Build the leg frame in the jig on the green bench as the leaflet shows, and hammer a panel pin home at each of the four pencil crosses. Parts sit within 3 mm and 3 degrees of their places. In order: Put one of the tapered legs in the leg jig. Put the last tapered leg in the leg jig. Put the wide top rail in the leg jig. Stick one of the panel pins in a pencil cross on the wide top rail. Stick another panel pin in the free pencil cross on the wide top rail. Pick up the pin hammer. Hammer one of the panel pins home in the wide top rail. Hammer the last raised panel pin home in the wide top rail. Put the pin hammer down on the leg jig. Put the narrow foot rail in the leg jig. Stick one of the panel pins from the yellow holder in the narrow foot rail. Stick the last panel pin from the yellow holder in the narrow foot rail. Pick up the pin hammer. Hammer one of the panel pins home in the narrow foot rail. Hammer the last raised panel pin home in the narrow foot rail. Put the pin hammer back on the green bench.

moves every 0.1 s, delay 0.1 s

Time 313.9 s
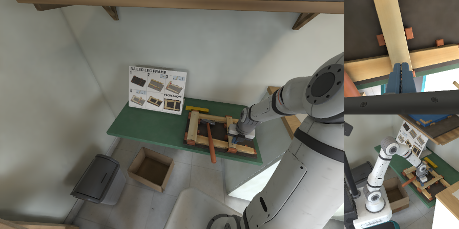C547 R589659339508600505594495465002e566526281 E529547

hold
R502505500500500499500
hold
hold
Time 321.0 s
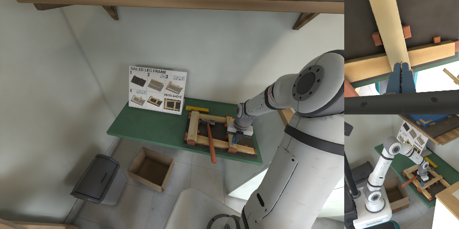C547 R590659339509599490593488465001e566529287 E529547

R503506498494500486500
R503507499496500489500
hold
R503507499499500497500
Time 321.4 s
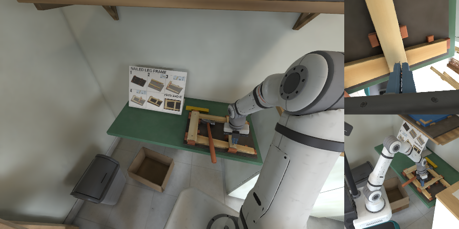C547 R591659339524596484590472466002e563530290 E529547

hold
hold
hold
R505506498498500495500
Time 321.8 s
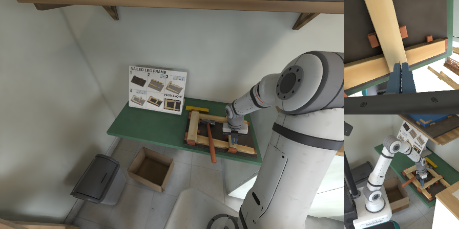C547 R591659339526595484589470466002e563530290 E529547

R507506498496500490500
R506506498495499488500
R505506498496500488500
R505506498498500492500
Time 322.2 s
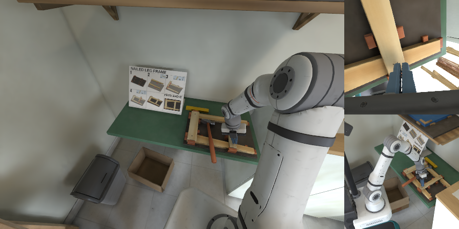C547 R592659338537591480585458468002e560532294 E529547

R504506499
hold
hold
hold
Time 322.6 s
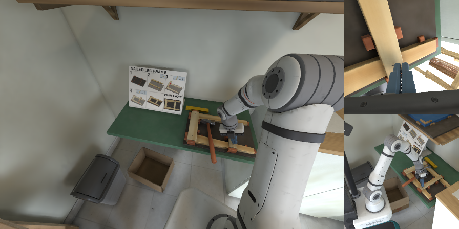C547 R592659338541589478583454469002e559532295 E529547

R504506498498500495500
R505507498496500491500
R505507498495500488500
R505507498496500489500
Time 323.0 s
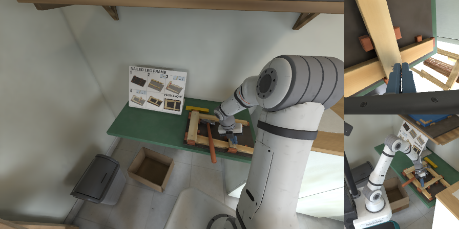C547 R592659338548584475579446470002e558534297 E529547

R504506498497500493500
R501501499499500497500
hold
hold
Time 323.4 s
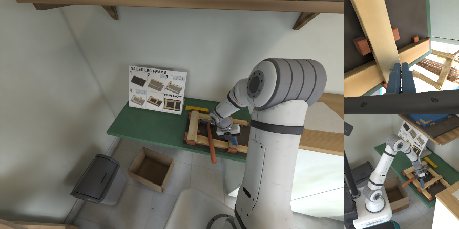C547 R593661337555579473574439472002e556537301 E529547

hold
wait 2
R500497500
R500493500
R500488500
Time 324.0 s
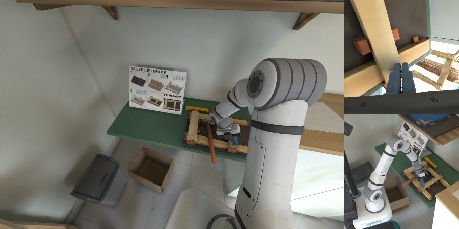C547 R593660337555579473574439472002e556536300 E529547

R500483501
R498475506500500501500
R494470514500499502500
R487476528501499505500
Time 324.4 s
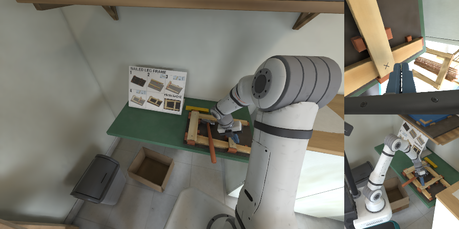C547 R593654338555579473574439472002e556533296 E529547

R480487540502498508500
R477497548503498511500
R477501550504497512500
R478502550505497513500
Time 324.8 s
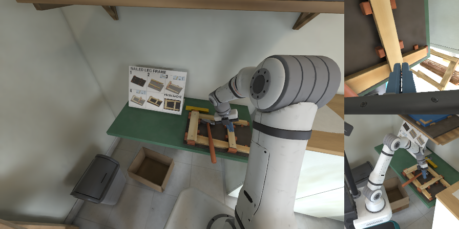C547 R586647353547585476581448472002e554534297 E529547

R478503550505497513500
R478503549505497513500
R477503549504497513500
R476502550504497514500
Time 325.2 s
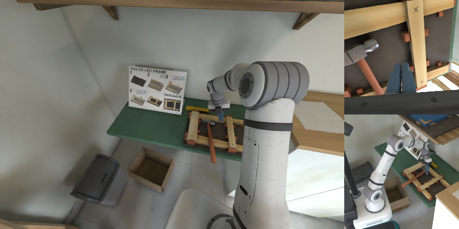C547 R575648376530594484591467474002e554543308 E529547

R475502550504497514500
R476502550505498513500
R477501550505498513500
R478501551504498512500
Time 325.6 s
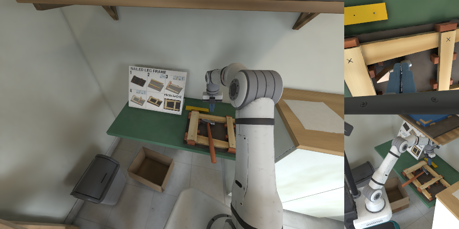C547 R565649396512599490596485475002e554554318 E529547

R478504549504498511500
R480515543503498507500
R485526534502499504500
R493532521501500502500
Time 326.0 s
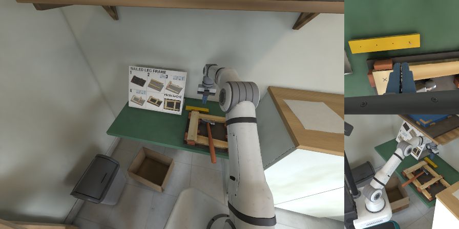C547 R556652415500600494598499478002e554572329 E529547

R498530509
R500522501
R500515499
R500509499
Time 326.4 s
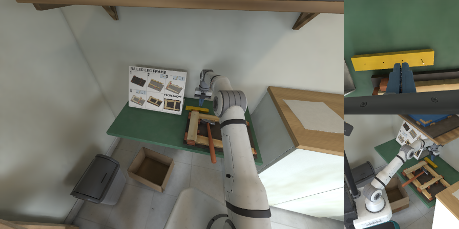C547 R555662419498600495598500478002e554578332 E529547

hold
hold
R500499500
hold
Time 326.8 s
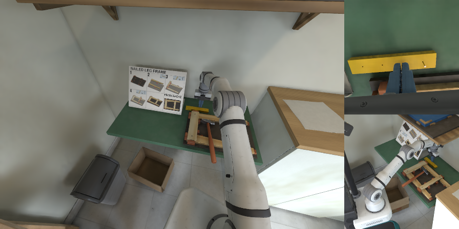C547 R555664419499600495598500478002e554578332 E529547

hold
R501501500
hold
R501502500
R500502500
R500502500
